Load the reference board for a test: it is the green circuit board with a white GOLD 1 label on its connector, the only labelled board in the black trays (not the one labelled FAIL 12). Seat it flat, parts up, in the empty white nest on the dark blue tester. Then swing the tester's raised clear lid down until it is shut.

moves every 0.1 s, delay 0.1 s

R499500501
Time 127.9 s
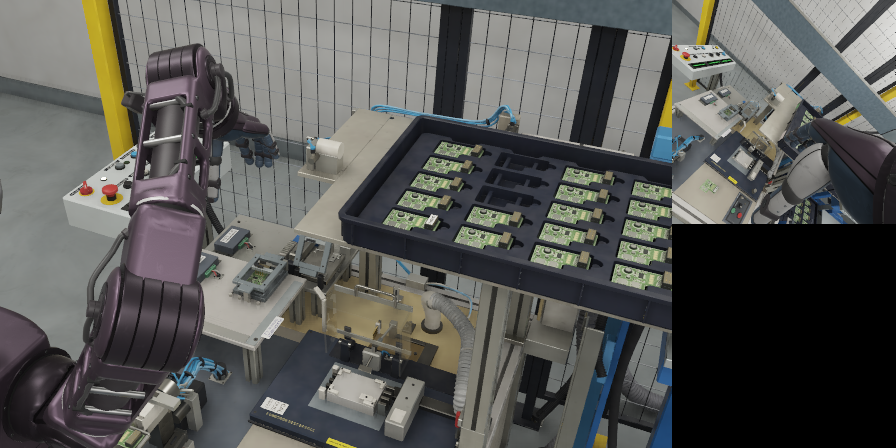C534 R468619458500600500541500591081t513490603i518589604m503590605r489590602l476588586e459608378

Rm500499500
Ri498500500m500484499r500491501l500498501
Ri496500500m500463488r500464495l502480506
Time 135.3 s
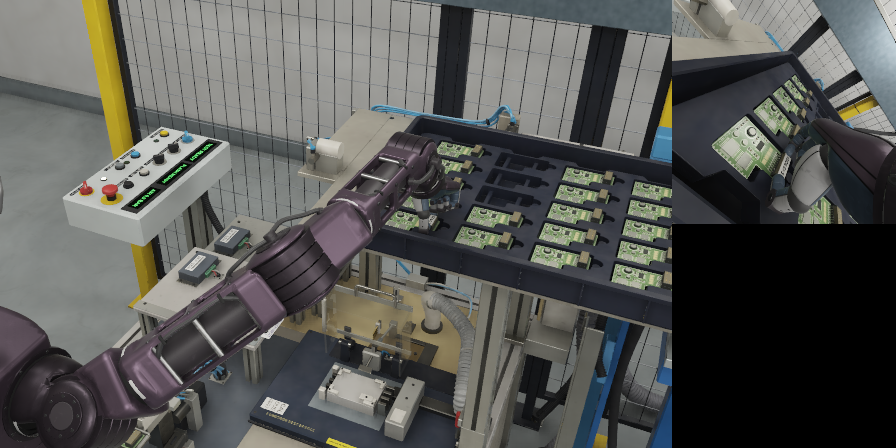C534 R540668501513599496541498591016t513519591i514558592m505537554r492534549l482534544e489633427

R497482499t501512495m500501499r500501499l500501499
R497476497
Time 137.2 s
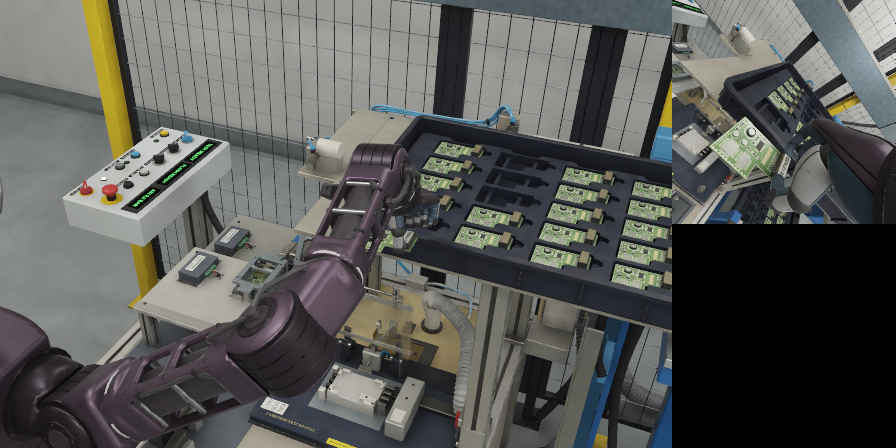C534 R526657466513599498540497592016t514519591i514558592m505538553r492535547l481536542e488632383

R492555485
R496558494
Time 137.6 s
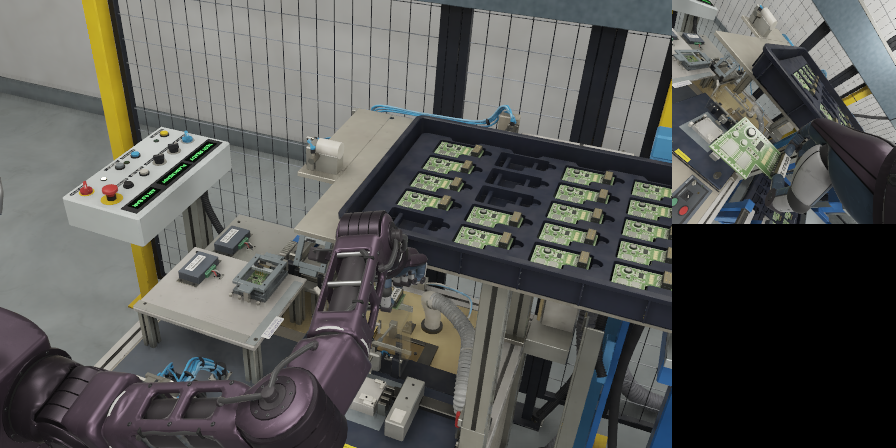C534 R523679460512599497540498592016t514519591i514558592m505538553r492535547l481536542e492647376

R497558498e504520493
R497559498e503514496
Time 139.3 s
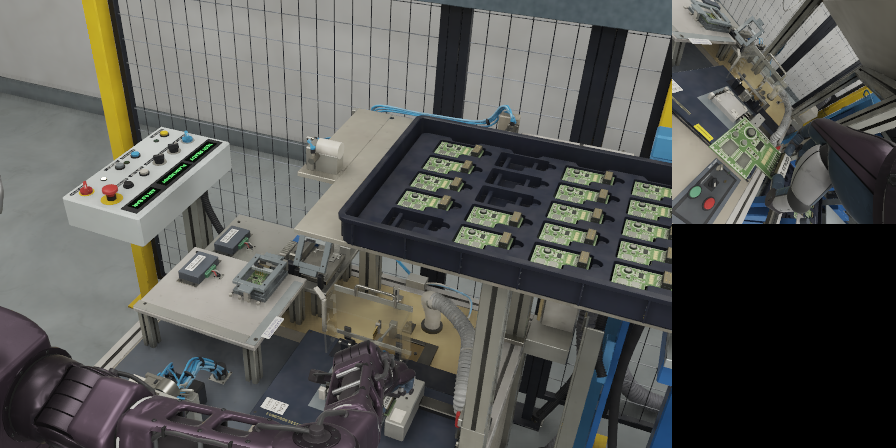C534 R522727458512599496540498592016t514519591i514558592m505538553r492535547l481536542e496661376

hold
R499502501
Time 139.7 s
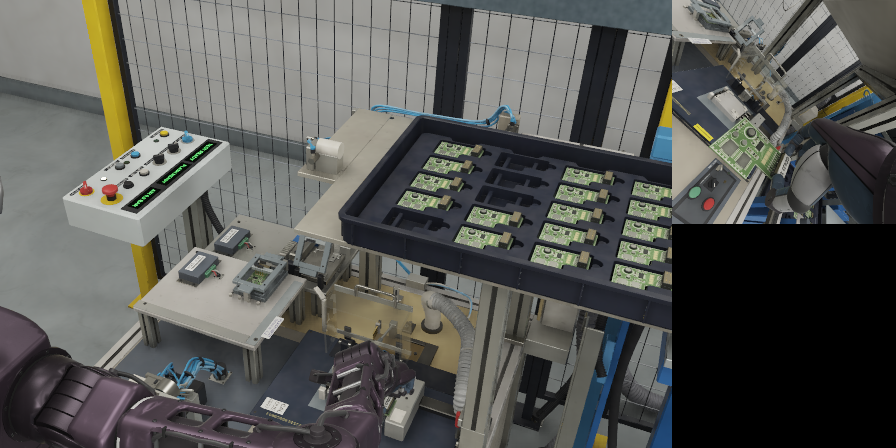C534 R522728458512599496540498592016t514519591i514558592m505538553r492535547l481536542e496661376

R499522500e499523499
R499521500e500523500
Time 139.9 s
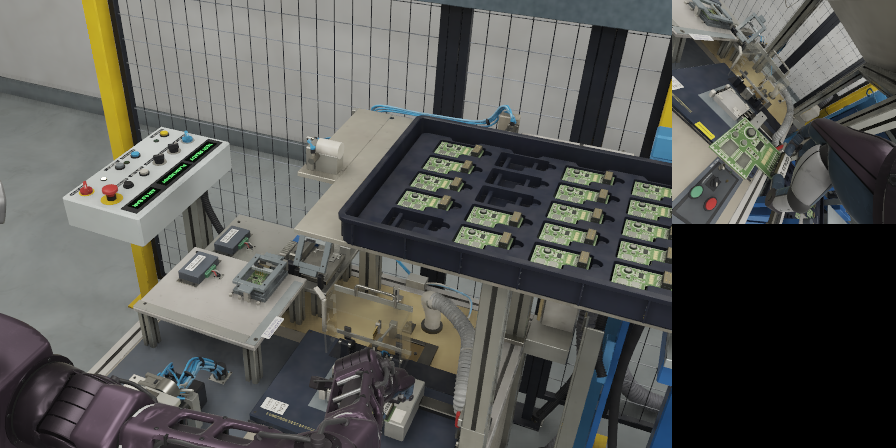C534 R522734458512599496540498592016t514519591i514558592m505538553r492535547l481536542e496667376

R499516500e500517500
hold
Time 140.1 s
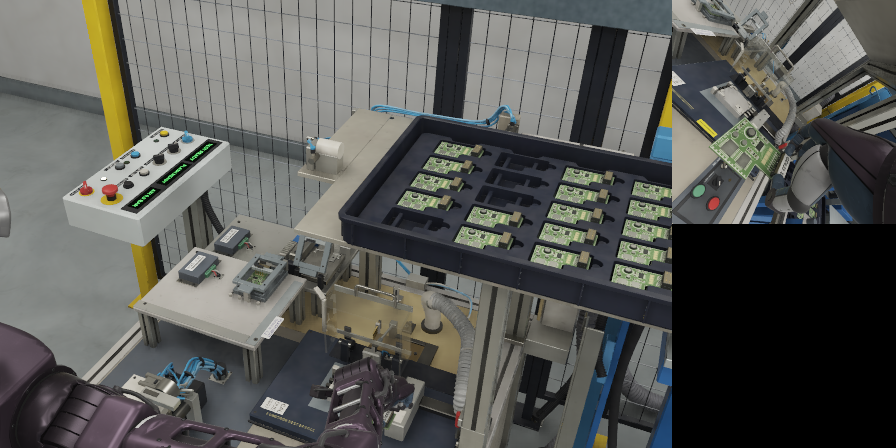C534 R522737458512599496540498592016t514519591i514558592m505538553r492535547l481536542e496669376

R499501501
hold
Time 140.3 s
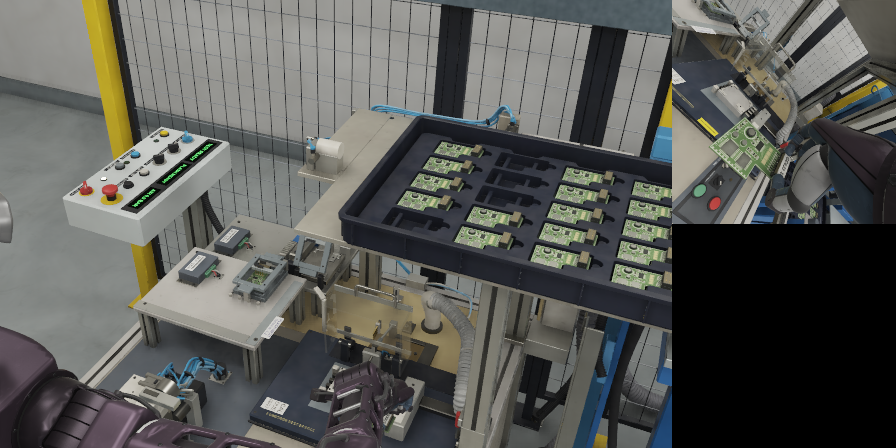C534 R522738458512599496540498592016t514519591i514558592m505538553r492535547l481536542e496672376

hold
R499501501
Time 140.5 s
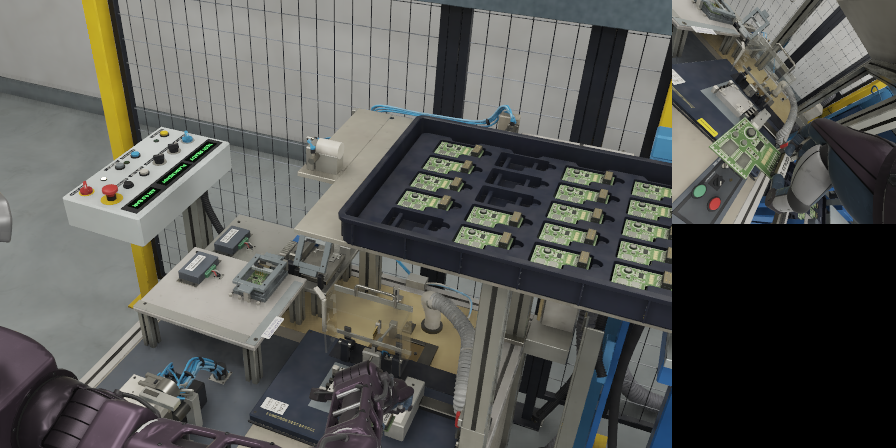C534 R522738458512599496540498592016t514519591i514558592m505538553r492535547l481536542e496671376

R498505507
R496509515
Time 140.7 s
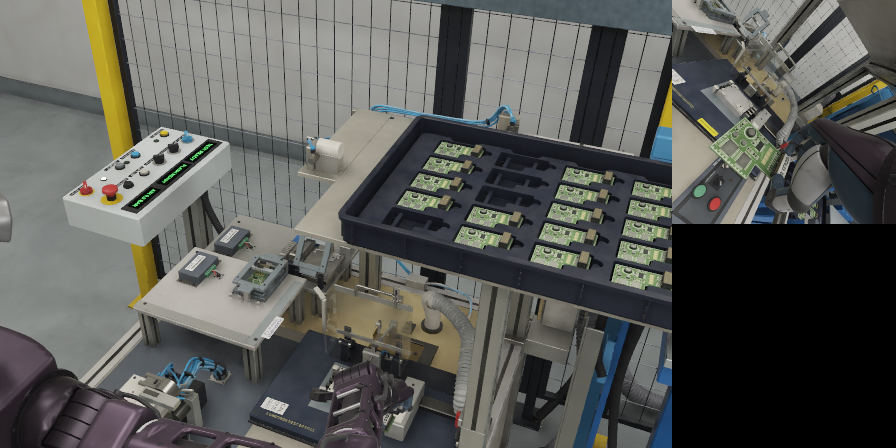C534 R522738458512599496540498592016t514519591i514558592m505538553r492535547l481536542e496672376

R494517527500500501500
R493523536
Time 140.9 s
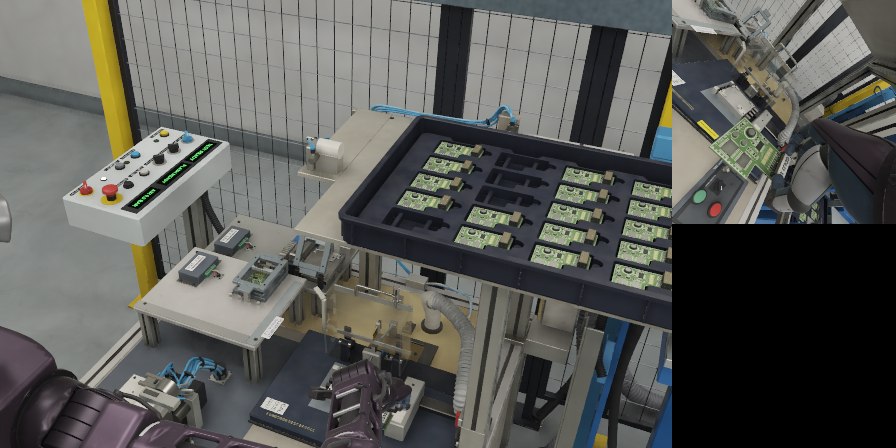C534 R521741463512599496540499592016t514519591i514558592m505538553r492535547l481536542e498681379

R492528543
R491530546
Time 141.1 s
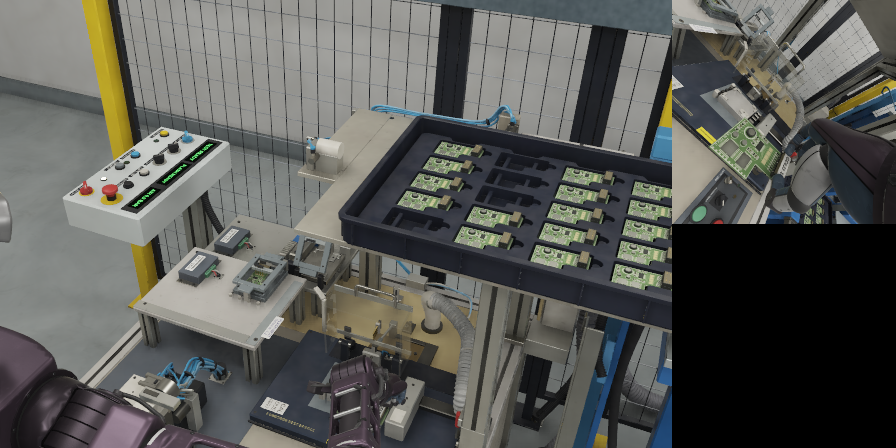C534 R519747471511599496540499592016t514519591i514558592m505538553r492535547l481536542e499694385

R489532548
R489532548500500500500
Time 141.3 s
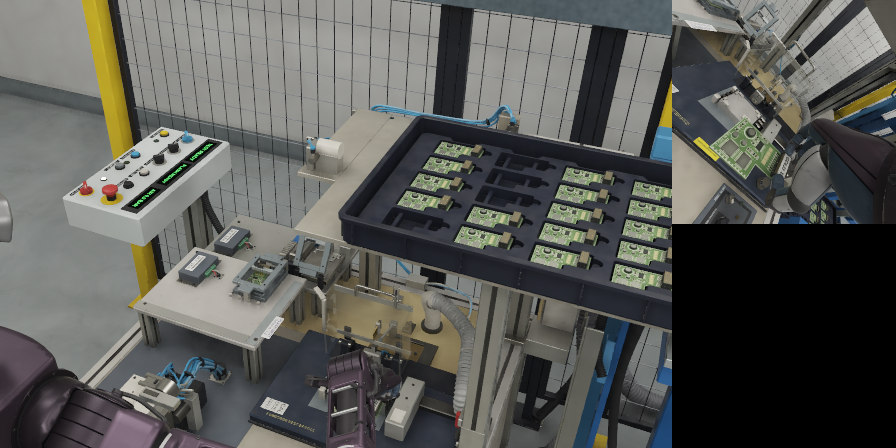C534 R518752478510599496540499592016t514519591i514558592m505538553r492535547l481536542e499701390

R490531549
R491531548
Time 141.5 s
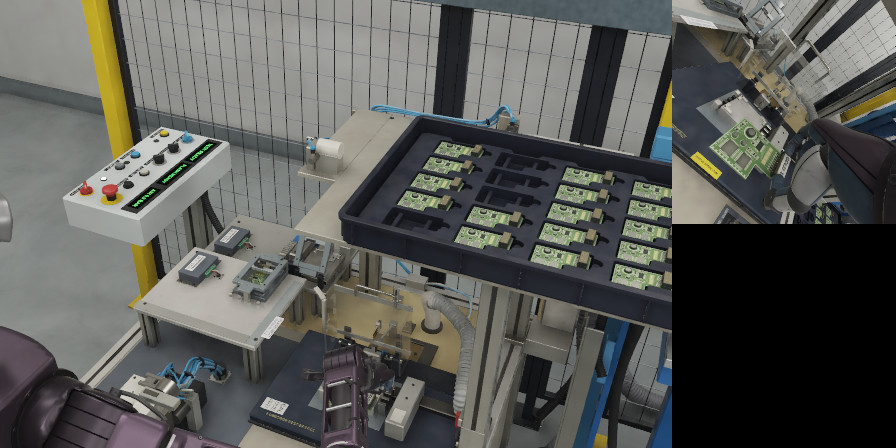C534 R516758488510599496540500592016t514519591i514558592m505538553r492535547l481536542e497711399

R494530545
R498529542501499500500
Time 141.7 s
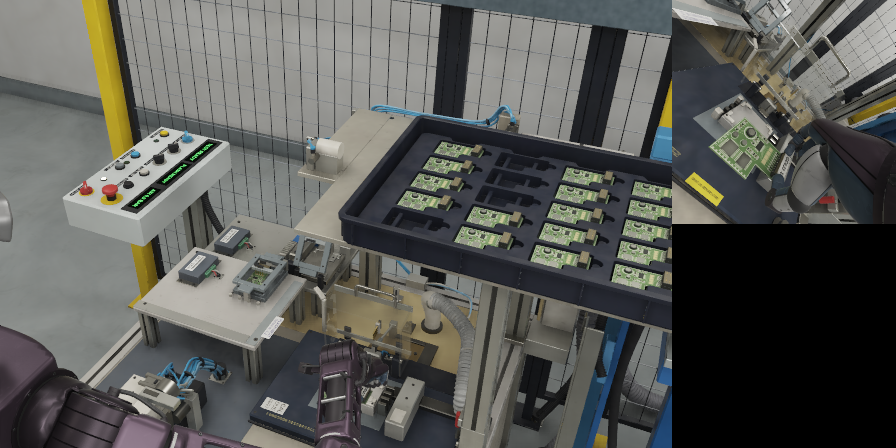C534 R514766500510599496540500592016t514519591i514558592m505538553r492535547l481536542e492720413

R503527537
R507526535
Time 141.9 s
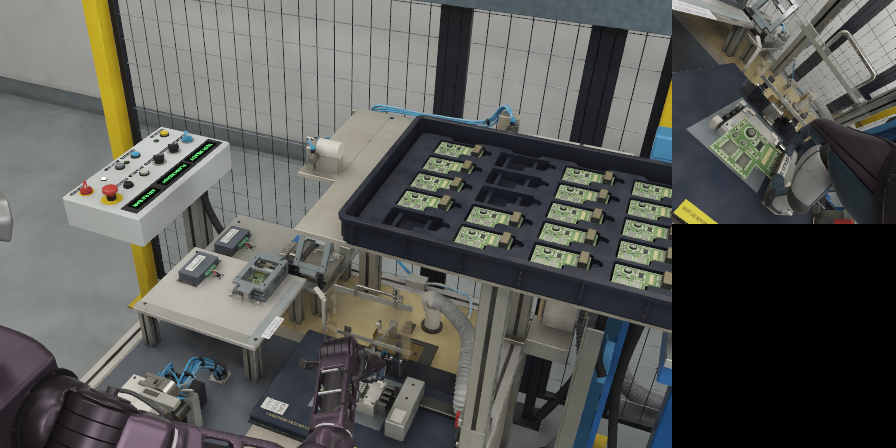C534 R514772507509600496539500592016t514519591i514558592m505538553r492535547l481536542e489723422

R510524531
R511521528
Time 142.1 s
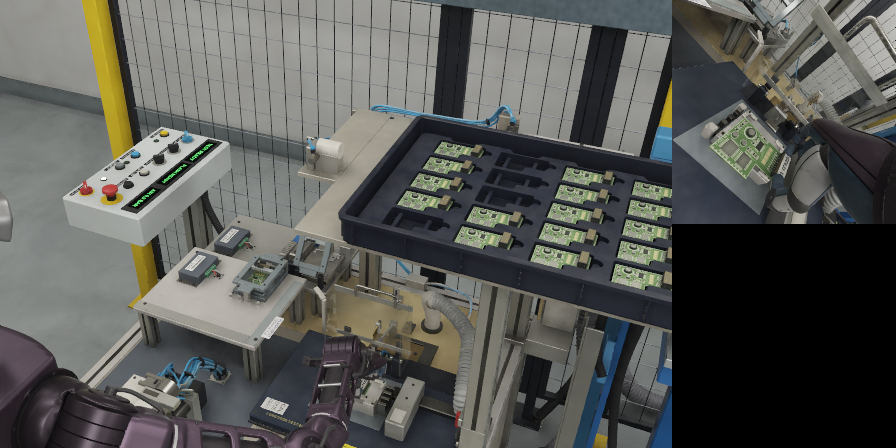C534 R516777514509600496539500592016t514519591i514558592m505538553r492535547l481536542e485724430

R510516521
R508511515
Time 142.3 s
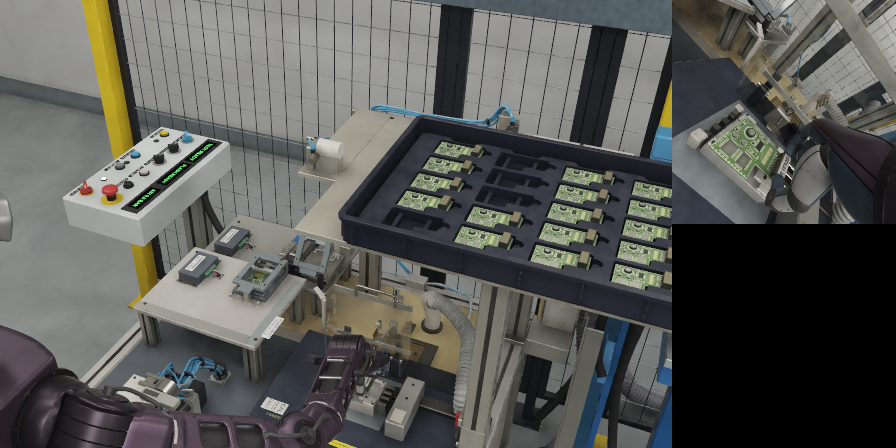C534 R517781519509600496539500592016t514519591i514558592m505538553r492535547l481536542e482724437

R506505507
hold
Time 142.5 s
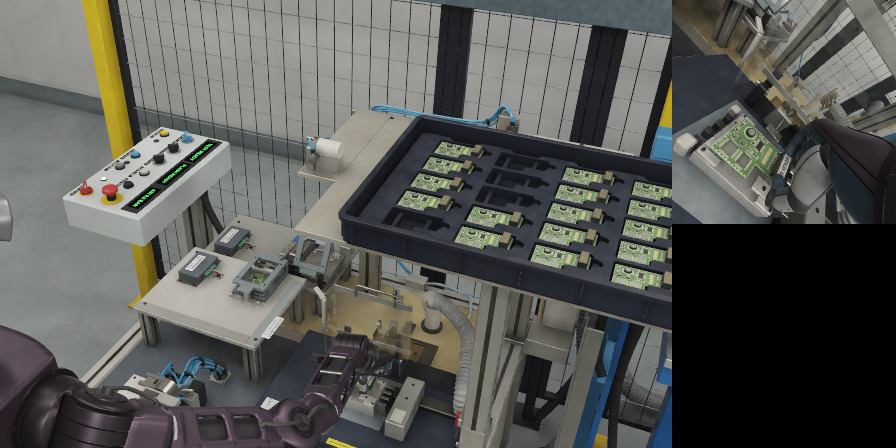C534 R519782521509600496539500592016t514519591i514558592m505538553r492535547l481536542e481723441

hold
hold
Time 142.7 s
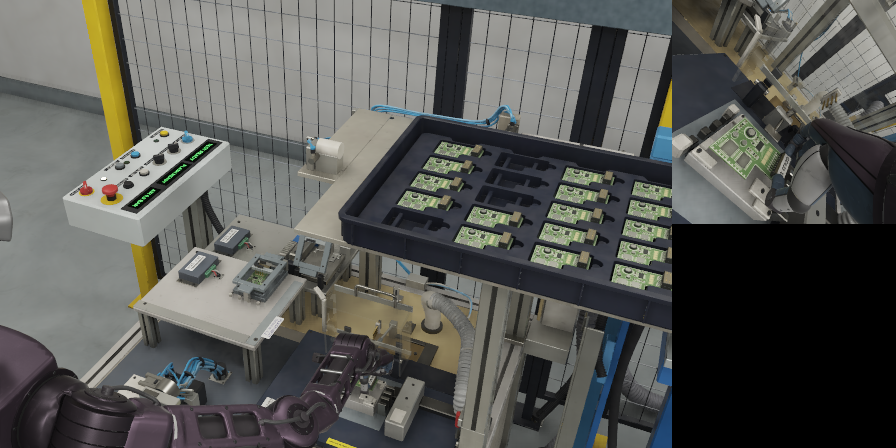C534 R519782521509599497539499592016t514519591i514558592m505538553r492535547l481536542e481723441

hold
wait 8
Rt499512495i502487495r499501499
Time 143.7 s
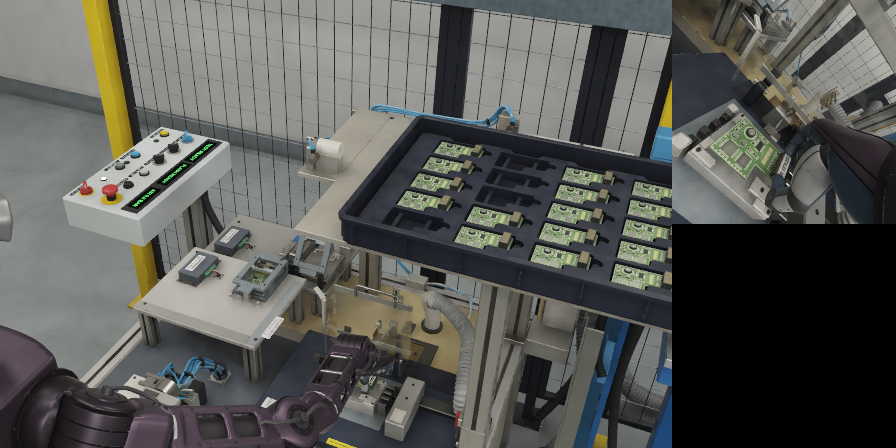C534 R519782521510599497539499592016t514519591i514558592m505538553r492535547l481536542e481723441

R500500500
R501501500
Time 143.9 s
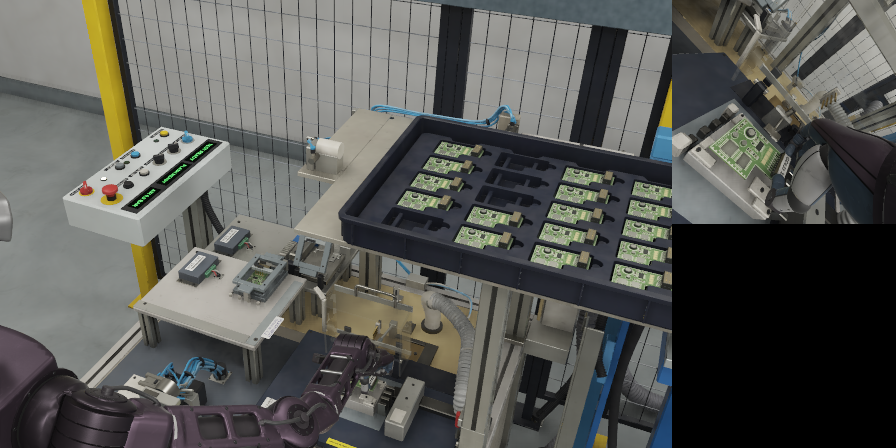C534 R519782521510599497539499592016t513519591i514558592m505538553r491536547l481536542e481723441

R501503501
R500504501
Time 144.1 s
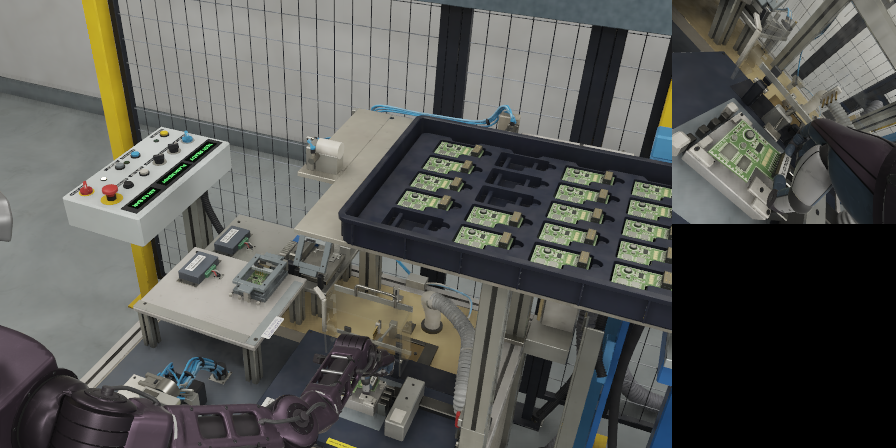C534 R520783521509599497539499592016t512519591i514558592m505538553r491536547l481536542e480723441

R500504501
R500503500
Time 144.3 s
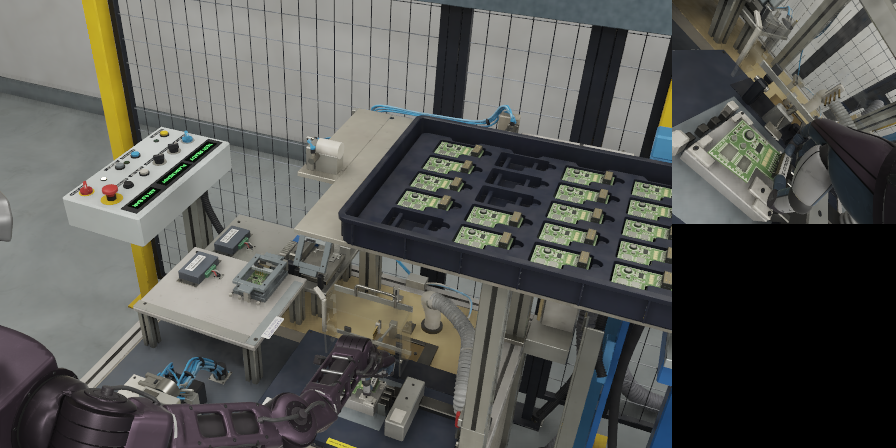C534 R520784521509599497539499592016t512519591i514558592m505538553r491536547l481536542e480723442

R500504500500501500500
R499504500
